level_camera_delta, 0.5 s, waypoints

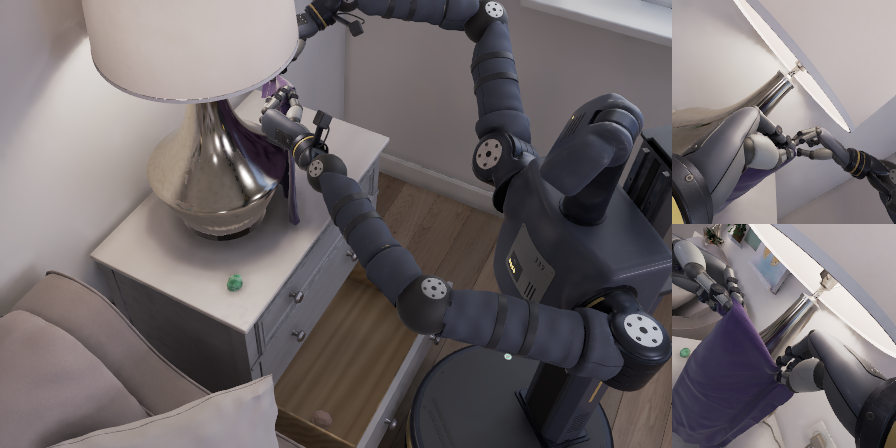R -126 916 1232, -38 90 -19, -80 -43 -41, 0, tips 16 40 125, 25 51 126, 3 47 126, -10 43 55, -22 42 51. L -90 878 1114, 11 3 99, 99 8 -11, 0, tips 14 -38 125, 24 -48 125, 7 -48 126, -10 -43 56, -22 -42 51. Camera 2007, 1 75 66, 100 -1 0

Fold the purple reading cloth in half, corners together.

R499500499500500501500t501519493i497491496m502492495r500500500l500500500 L498500499500500500500t505464481i494517492m497518488r500500500l500500500
